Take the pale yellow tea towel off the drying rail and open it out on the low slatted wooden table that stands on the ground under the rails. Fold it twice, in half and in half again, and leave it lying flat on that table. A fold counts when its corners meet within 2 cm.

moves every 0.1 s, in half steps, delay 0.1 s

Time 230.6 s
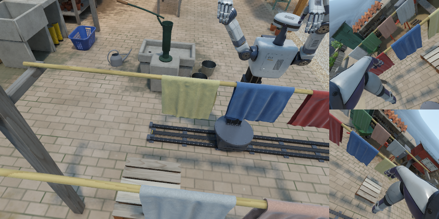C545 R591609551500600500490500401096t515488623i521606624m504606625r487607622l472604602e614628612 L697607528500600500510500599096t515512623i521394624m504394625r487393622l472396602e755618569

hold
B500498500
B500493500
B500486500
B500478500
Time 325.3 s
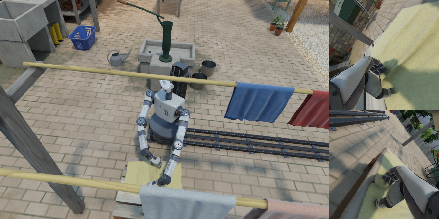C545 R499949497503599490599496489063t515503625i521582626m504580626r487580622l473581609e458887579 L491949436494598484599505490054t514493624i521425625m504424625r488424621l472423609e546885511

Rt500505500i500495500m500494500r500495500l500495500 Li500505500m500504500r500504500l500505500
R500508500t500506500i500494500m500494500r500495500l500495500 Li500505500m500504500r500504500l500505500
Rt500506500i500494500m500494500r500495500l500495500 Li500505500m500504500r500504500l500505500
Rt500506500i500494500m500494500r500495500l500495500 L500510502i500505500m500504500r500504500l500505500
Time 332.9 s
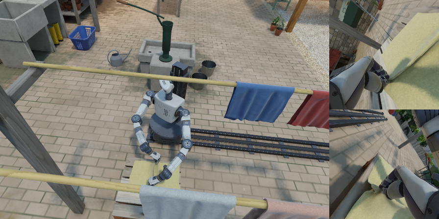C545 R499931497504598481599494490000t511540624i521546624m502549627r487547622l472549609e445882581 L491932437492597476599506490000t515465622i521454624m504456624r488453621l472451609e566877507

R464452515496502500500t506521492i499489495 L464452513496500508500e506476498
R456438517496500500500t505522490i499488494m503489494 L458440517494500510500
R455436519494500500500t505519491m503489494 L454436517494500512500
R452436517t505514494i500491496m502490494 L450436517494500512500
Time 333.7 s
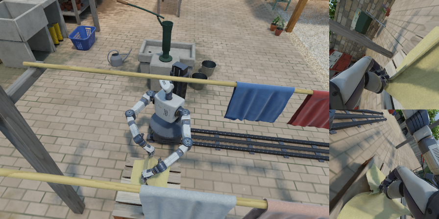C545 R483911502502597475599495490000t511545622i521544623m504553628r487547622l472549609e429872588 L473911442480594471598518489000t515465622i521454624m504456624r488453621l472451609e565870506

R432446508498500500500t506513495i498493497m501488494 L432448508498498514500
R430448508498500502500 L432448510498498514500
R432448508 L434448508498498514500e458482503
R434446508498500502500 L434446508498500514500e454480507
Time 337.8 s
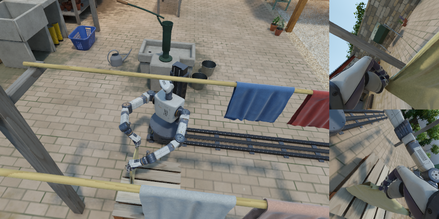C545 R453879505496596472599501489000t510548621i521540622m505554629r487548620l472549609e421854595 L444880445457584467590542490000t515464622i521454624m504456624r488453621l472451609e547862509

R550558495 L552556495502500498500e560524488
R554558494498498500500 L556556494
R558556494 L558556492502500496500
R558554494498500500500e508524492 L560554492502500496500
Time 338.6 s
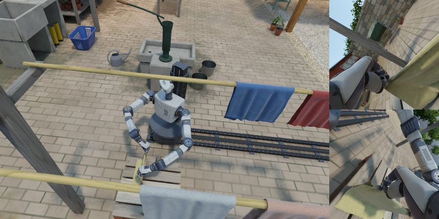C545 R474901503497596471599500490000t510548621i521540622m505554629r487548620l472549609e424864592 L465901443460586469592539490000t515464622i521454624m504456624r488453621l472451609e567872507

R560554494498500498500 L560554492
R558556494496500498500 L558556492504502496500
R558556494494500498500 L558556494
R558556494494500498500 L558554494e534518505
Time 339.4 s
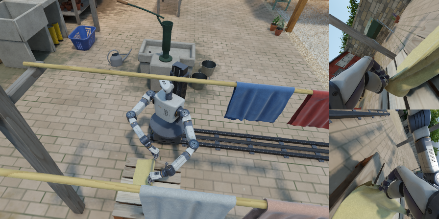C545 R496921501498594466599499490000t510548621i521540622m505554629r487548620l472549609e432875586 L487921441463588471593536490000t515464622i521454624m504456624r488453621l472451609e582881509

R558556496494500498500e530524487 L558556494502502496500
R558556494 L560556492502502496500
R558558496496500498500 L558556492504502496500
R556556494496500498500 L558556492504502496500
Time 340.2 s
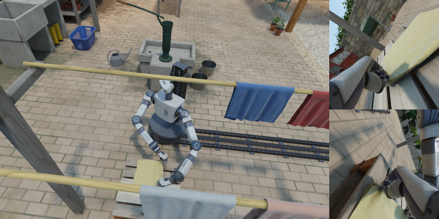C545 R517942498500592461599496490000t510548621i521540622m505554629r487548620l472549609e446887582 L509942438466591474594532490000t515464622i521454624m504456624r488453621l472451609e589890513

R520518497 L520518497
R508510500
hold
hold
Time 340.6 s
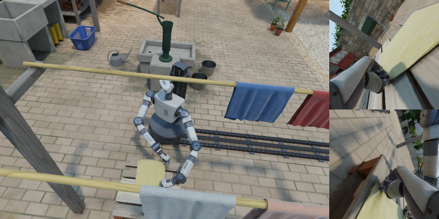C545 R522946498500591459599495490000t510548621i521540622m505554629r487548620l472549609e449890582 L513946438467591476595531490000t515464622i521454624m504456624r488453621l472451609e589891513

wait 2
Rt506505498i500501500m499492495r500504501l499504501
Rt505486503i502517505m499509498r500513502l497517503
Rt504467504i501537505m499526498r498531502l499531501
Rt504464504i502539504m500529499r500526501l501530499
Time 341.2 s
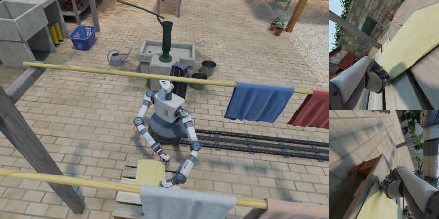C545 R522946498500591459599495490000t511547621i521542622m504554627r487554621l470555611e449890582 L513946438468591476595531490000t515464622i521454624m504456624r488453621l472451609e589891513

Rt502473501i499526500
Ri498512499m501509499r501510499l502509498
hold
Rt500499500
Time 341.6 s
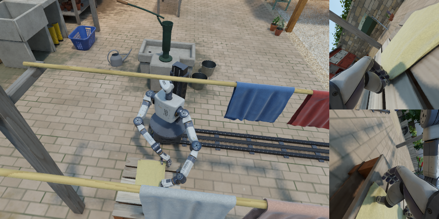C545 R522946498500591459599495490057t515510624i522582626m504583626r487581622l471585610e449890582 L513946438468591476595531490000t515464622i521454624m504456624r488453621l472451609e589891513

hold
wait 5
R502490500
R502474500
R496458500500500504500
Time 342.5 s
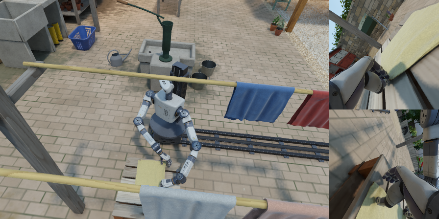C545 R522946498500591459599495490060t515509624i521584626m504585626r487585622l472587609e449890582 L513946438468591476595531490000t515464622i521454624m504456624r488453621l472451609e589891513

R482452503500500506500
R458458509500500510500
R430472514498500510500
R410484519498500512500
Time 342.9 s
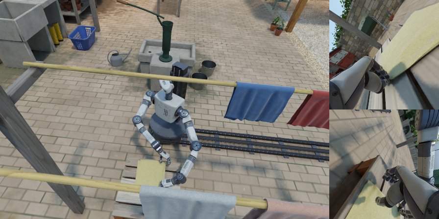C545 R519938499497591459599498490060t515509624i521584626m504585626r487585622l472587609e446884581 L513946438468591476595531490000t515464622i521454624m504456624r488453621l472451609e589891513

R404492519498500510500
R406496519500500510500e437486534
R406498519500500510500e441484534
R404500519e443488536
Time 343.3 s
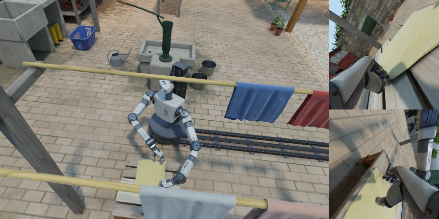C545 R502936502491590457599505490060t515509624i521584626m504585626r487585622l472587609e433881587 L513946438468591476595531490000t515464622i521454624m504456624r488453621l472451609e589891513

R402500519500500504500
R404506519
R405510521 L500502500
R406512519
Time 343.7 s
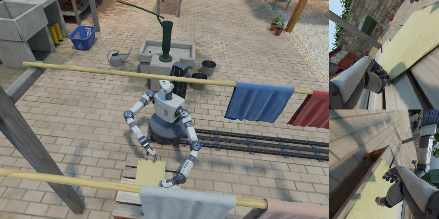C545 R485936505488590457599508490060t515509624i521584626m504585625r487585622l472587609e422880594 L513946438468591476595531490000t515464622i521454624m504456624r488453621l472451609e589891513

R404514519e459508541
R406520517
R412524514
R430528510
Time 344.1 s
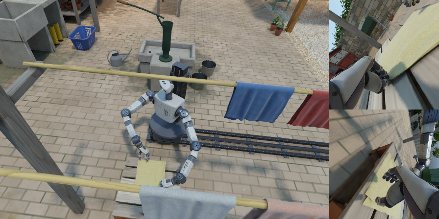C545 R465938509488590457599509490060t515509624i521584626m504585625r487585622l472587609e414883602 L513946438468591476595531490000t515464622i521454624m504456624r488453621l472451609e589891513

R448528505
R470522503
R486512502
hold
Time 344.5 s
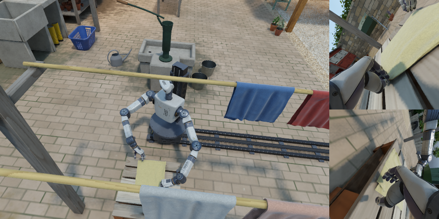C545 R454943510488590457599508490060t515509624i521584626m504585625r487585622l472587609e412886607 L513946438468591476595531490000t515464622i521454624m504456624r488453621l472451609e589891513

hold
R500502500
R498506500
R494512500
R494516502
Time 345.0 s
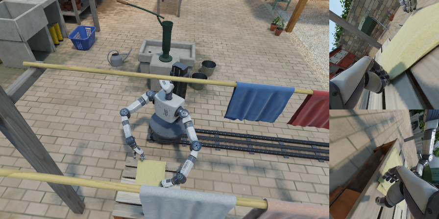C545 R454944510488590458599509490060t515509624i521584626m504585626r487585622l472587609e412887607 L513946438468591476595531490000t515464622i521454624m504456624r488453621l472451609e589891513

R494516502
hold
hold
hold
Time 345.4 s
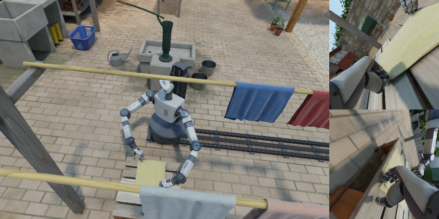C545 R453947511488590458599509490060t515509624i521584626m504585625r487585622l472587609e412889607 L513946438468591476595531490000t515464622i521454624m504456624r488453621l472451609e589891513

hold
R500502500
R498504498
R498506498
R500506498
R500506498
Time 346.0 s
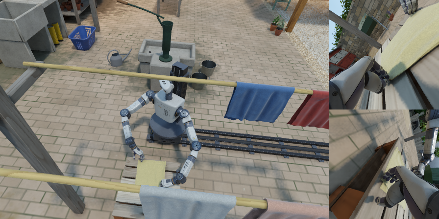C545 R453947510488590457599508490060t515509624i520584626m504585625r487585622l472587609e412889607 L513946438468591475595531490000t515464622i521454624m504456624r488453621l472451609e589891513

hold
Ri501501499
hold
R496506498i501501500
R492504498i501501500
R490504498
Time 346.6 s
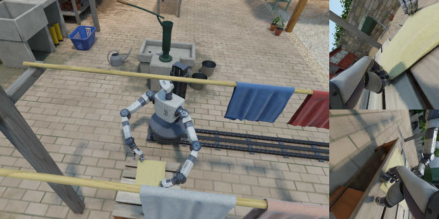C545 R452948510488590457599508490060t515509624i521585625m504585625r487585622l472587609e412889607 L513946438468591475595531490000t515464622i521454624m504456624r488453621l472451609e589891513

R488504498
R488504500
R488504498i501498501
R488504498i500497501
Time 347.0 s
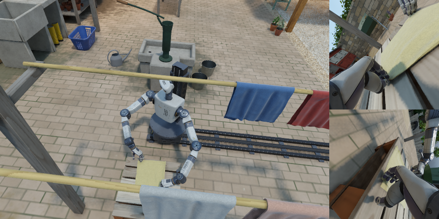C545 R451948510488590457599508490061t515509624i521587625m504585625r487585622l472587609e412889607 L513946438468591476595531490000t515464622i521454624m504456624r488453621l472451609e589891513

R488506498
R488506500i500496501
R488504500i501495500
R486504498
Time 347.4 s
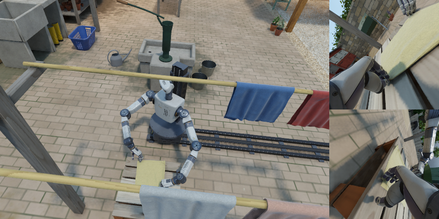C545 R449947510489590457599508490062t515509624i521587626m504585625r487585622l472587609e412890607 L513946438468591475595531490000t515464622i521454624m504456624r488453621l472451609e589891513

R488506498i501495500
Ri500496500
hold
R496504500
R496504500
hold
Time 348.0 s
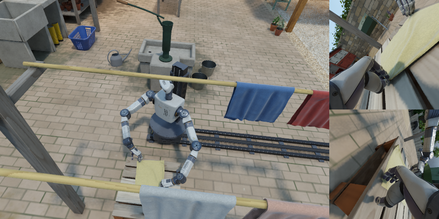C545 R447948509488590457599508490060t515509624i521584625m504585625r487585622l472587609e412890607 L513946438468591476595531490000t515464622i521454624m504456624r488453621l472451609e589891513

R494504500
R490506500
R488506502
R488504502i501498500
R486504504
